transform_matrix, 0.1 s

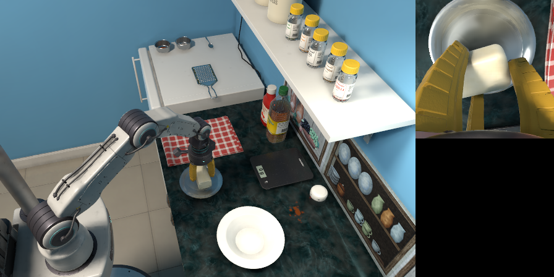R 523 248 57, 0 0 -100, -1 100 0, 59. Camera 356 -559 1133, 16 66 -73, 97 -25 -2
matrix: -1.000 -0.005 0.000 0.523 -0.005 1.000 -0.002 0.248 0.000 -0.002 -1.000 0.057; gripper: 0.059

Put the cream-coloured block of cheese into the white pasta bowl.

matrix: -0.999 0.045 0.002 0.533 0.045 0.999 -0.002 0.221 -0.002 -0.002 -1.000 0.094; gripper: 0.050
